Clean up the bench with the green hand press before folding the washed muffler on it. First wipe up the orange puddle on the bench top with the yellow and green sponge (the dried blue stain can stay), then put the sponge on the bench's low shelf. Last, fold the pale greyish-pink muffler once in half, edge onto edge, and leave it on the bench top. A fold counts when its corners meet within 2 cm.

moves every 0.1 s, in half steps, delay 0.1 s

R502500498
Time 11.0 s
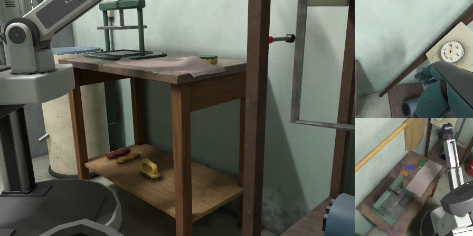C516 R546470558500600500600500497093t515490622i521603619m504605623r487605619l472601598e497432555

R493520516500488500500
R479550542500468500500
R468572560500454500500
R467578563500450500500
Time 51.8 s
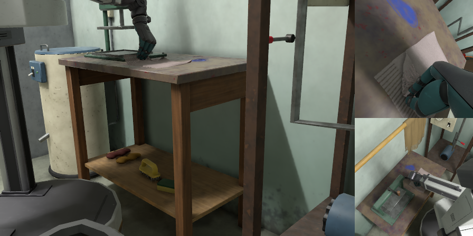C516 R462538628464593504574531440000t516542623i521553620m504550624r487547620l473555607e441475623

hold
hold
hold
Rt501516493i500494498m500494497r500502500l500501500
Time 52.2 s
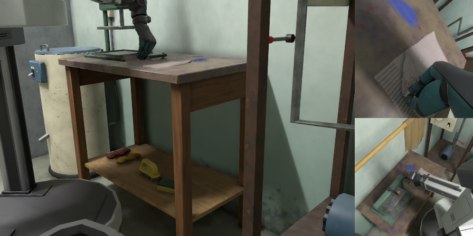C516 R462538628464593504574531440000t516542623i521553620m504550624r487547620l473555607e441475623

Rt500504497i500502501m500504499r500509501l499507501
Rt499489499i500512502m500511499r499516501l499510501
Rt499483500i501518503m501522501r500519500l499514501
Rt500482500i500515501m501516499l500510500
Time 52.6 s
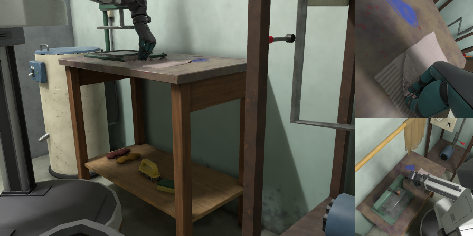C516 R462538628464593504574531440005t515538621i521560622m504557623r487559621l472563608e441475623

Rt500490500i499507500m500509499r501509499l501507500
Rt500497500m500502499
hold
R502488498l500501500
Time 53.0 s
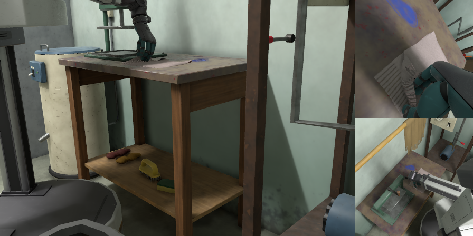C516 R462538628464593503574531440030t515525622i521570623m504570623r488571620l473572608e441475623

R502464500497500503500
R507446492493498506500
R519446475491496506500
R531452454492496508500
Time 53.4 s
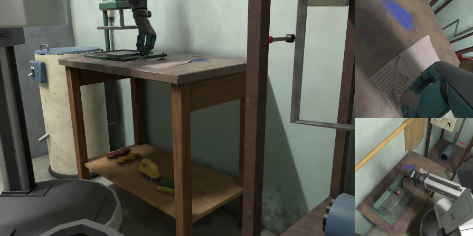C516 R463530627462592500574530440030t515525622i521570623m504570623r488571620l472572608e442470624

R538462442493498508500
R534472449495498505500
R520486471
R506496490498498500500
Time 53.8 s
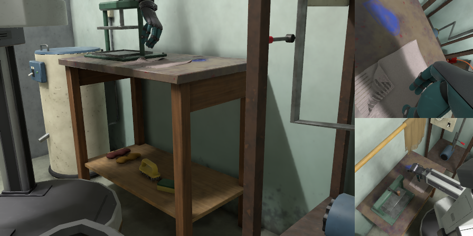C516 R469523616458591496573531440030t515525622i521570623m504570623r488571620l472572608e449463617

hold
hold
R490524492514512515500t500501500m500499500r500499500l500502500
R479548486527522529500t500505500i500496500m500496500r500495500l500499500
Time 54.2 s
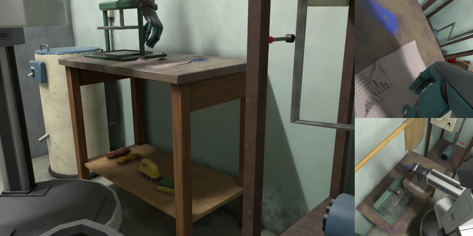C516 R469523616457590496573532440030t515525622i521570623m504570623r488571620l472572608e449463617

R481554488528522526500m500495500r500494500l500495500
R488548492520516516500t500505500i500495500m500495500r500494500l500491500
R494542499512508506500t500505500i501495500m500495500r500495500l500497500
R499536506508506498500t500504500i501495500m500496500l500498500
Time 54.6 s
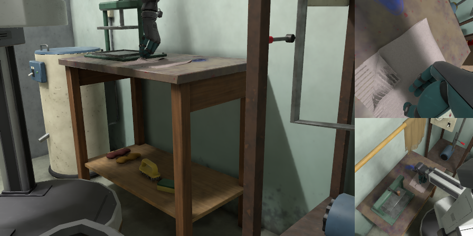C516 R465534615444581518557553438020t515530622i521565623m504565623r488564620l472567608e454470608

R504522518505506495500t500503499i500498500m500499500l500497500
R508508527505506495500t501508497i499496499m500498499
R507502533507504494500t500500499i500499500m500499500
R507500533507504494500t500504499i500497500m500498500
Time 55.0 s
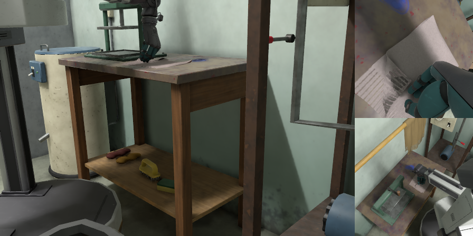C516 R466538621448582524557554438009t516537620i521560622m504561622r488562620l472563608e454474610

R507498533507506492500t500507498i500495499m500497499r500495500l500495500
R507498533507506492500t501512496i500493498m500497499
R507498533507506494500t499496502i500502501m500501501r500501500l500501500
R507500533507506494500m500502501l500504500
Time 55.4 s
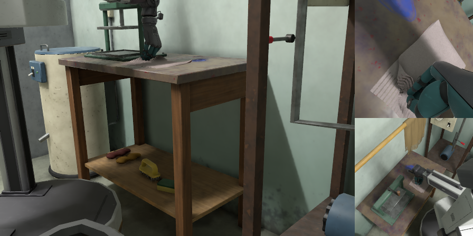C516 R467538629453583530557554438000t516543619i521556621m504559622r488558620l472560608e453474614

R507500533507506494500t499491503i500505501l500505500
R507500533507506494500l500503500
R509500533507506494500l500502500
R507500533507506492500
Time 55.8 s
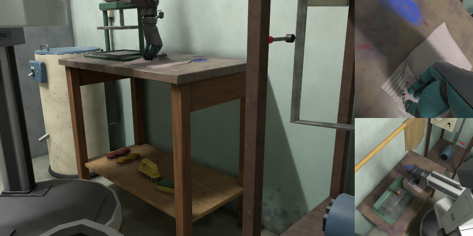C516 R469538636458584535557554438011t515535622i521561622m504561623r488562620l472565608e452474618

R507498533507506492500
R507494529507504494500l500499500
R505474513503502497500
R503452493
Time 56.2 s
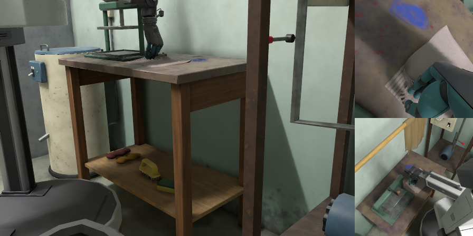C516 R470536642463584539557554438012t515534622i521561622m504561623r488562620l472565608e451472622

R500444471494498501500
R498448453484494503500
R496462437474490504500l500501500
R496478427468488505500
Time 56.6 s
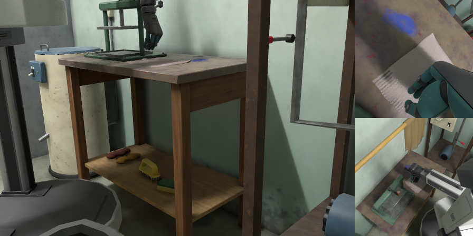C516 R469526635461587532558550436012t515534622i521561622m504561623r488562620l472564608e451465619

R495484421466486505500
R495486423468486505500l500499500
R497492449478492503500
hold
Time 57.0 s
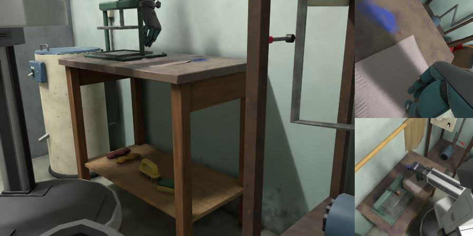C516 R468523619457590509563537432012t515534622i521561622m504561623r488562620l472565608e450462616

Rl500501500
hold
R503502497500504500500t500498500i500502500m500502500r500502500l500503500
R506508501498524492500t500494500i500505500m500505500r500505500l501505500
